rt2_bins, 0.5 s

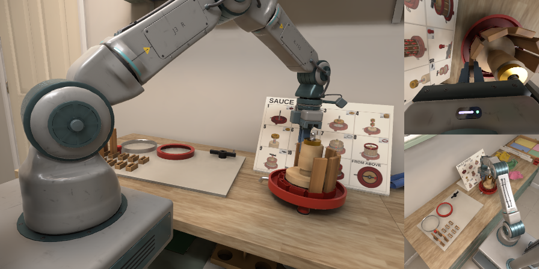R 581 -341 135, 0 0 -100, -94 -34 0, 9. Base. Camera -193 -337 344, 89 38 -24, 41 -91 4

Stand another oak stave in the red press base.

0 128 128 128 128 128 128 208 128 128 128
